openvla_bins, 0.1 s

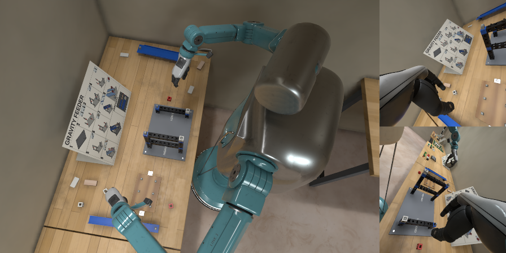R -43 -206 1162, -5 36 93, -61 73 -31, 21, tips 15 22 125, 15 73 125, 6 43 74. L -271 283 995, -5 36 93, 74 64 -21, 21, tips 15 -21 124, 16 -72 126, 6 -43 74. Base. Camera 1282, 5 -36 -93

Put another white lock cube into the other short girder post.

128 128 128 128 128 128 58 128 128 128 128 128 128 128 128 128 128 128 128 128 128 128 57 128 128 128 128 128 128 128 128 128 126 146 117
